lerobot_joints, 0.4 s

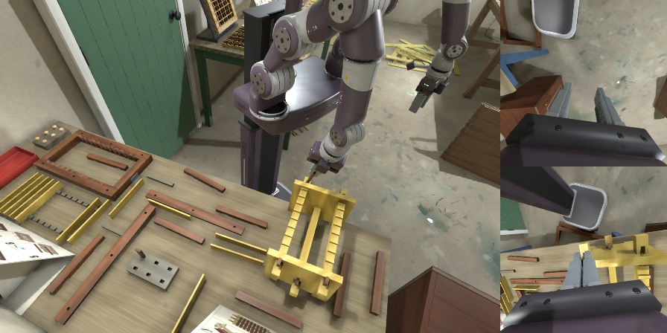R joints 2 27 12 132 11 25 52, 277 -177 218, -27 9 -96, 87 46 -21, 7. L joints 27 19 9 126 0 26 -28, 333 329 274, 0 0 -100, 0 100 0, 44. Torso joints 829. Base. Camera 549 -688 845, -50 43 -75, 64 77 2
{"right_j1.pos": 1.5, "right_j2.pos": 27.0, "right_j3.pos": 12.5, "right_j4.pos": 131.5, "right_j5.pos": 10.6, "right_j6.pos": 25.4, "right_j7.pos": 51.7, "right_grip.pos": 7, "left_j1.pos": 27.3, "left_j2.pos": 18.8, "left_j3.pos": 9.3, "left_j4.pos": 126.2, "left_j5.pos": 0.3, "left_j6.pos": 25.8, "left_j7.pos": -27.9, "left_grip.pos": 47, "t1.pos": 829.1, "forward.pos": 0.0, "left.pos": 0.0, "turn_left.pos": 0.0}

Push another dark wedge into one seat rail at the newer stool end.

{"right_j1.pos": 4.4, "right_j2.pos": 24.0, "right_j3.pos": 16.0, "right_j4.pos": 134.1, "right_j5.pos": 20.8, "right_j6.pos": 18.9, "right_j7.pos": 38.1, "right_grip.pos": 0, "left_j1.pos": 27.3, "left_j2.pos": 18.8, "left_j3.pos": 9.3, "left_j4.pos": 126.1, "left_j5.pos": 0.3, "left_j6.pos": 25.8, "left_j7.pos": -27.9, "left_grip.pos": 47, "t1.pos": 829.0, "forward.pos": 0.0, "left.pos": 0.0, "turn_left.pos": 0.0}
